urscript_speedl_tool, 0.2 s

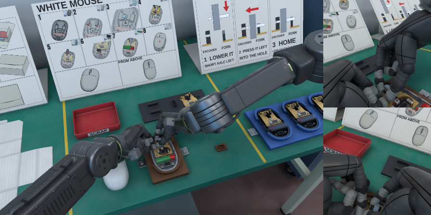R -22 555 386, -42 87 -26, -30 14 94, 2, tips 16 29 104, 14 51 105, 6 36 60, -8 35 53, -18 33 48. L -38 564 378, 58 81 9, -3 14 -99, 0, tips 18 -37 68, 16 -33 101, 6 -36 63, -8 -34 55, -19 -33 50. Camera 596, -2 74 67, 100 3 0

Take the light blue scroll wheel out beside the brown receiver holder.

speedl(in_tool([-0.005, -0.001, -0.003, 0.00, 0.00, 0.00]), a=5) # right
rq_move(249) # right
set_thumb([0.000, 0.000, 0.000]) # right
set_index([0.001, -0.015, 0.001]) # right
set_middle([0.000, 0.000, 0.000]) # right
set_ring([0.000, -0.005, 0.004]) # right
set_little([0.000, 0.000, 0.000]) # right
speedl(in_tool([0.001, 0.000, 0.000, 0.00, 0.00, 0.00]), a=5) # left
rq_move(255) # left
set_thumb([0.000, 0.000, 0.000]) # left
set_index([0.000, 0.008, -0.002]) # left
set_middle([0.000, 0.000, 0.000]) # left
set_ring([0.000, 0.000, 0.000]) # left
set_little([0.000, 0.000, 0.000]) # left
